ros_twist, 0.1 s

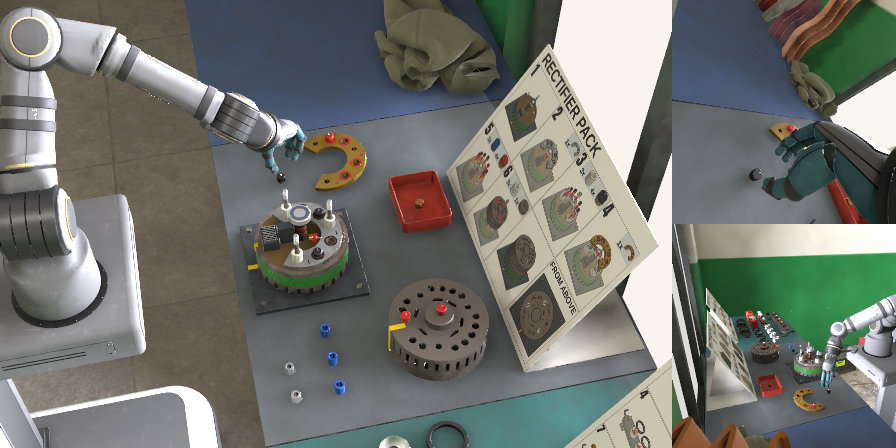R 449 181 53, 1 0 -100, 79 61 1, 30, tips 13 18 104, 20 60 105, 5 61 105. Base. Camera 315 -1001 1279, 12 64 -76, 98 -21 -2

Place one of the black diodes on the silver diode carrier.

twist: {linear: {x: -0.008, y: -0.002, z: -0.041}, angular: {x: 0.00, y: 0.00, z: 0.00}}
gripper: {position: 0.024}
thumb: {thumb_x: 0.000, thumb_y: 0.000, thumb_z: 0.000}
index: {index_x: 0.000, index_y: 0.009, index_z: 0.000}
middle: {middle_x: 0.000, middle_y: 0.012, middle_z: 0.000}
cmd_vel: {linear: {x: 0.000, y: 0.000}, angular: {z: 0.00}}
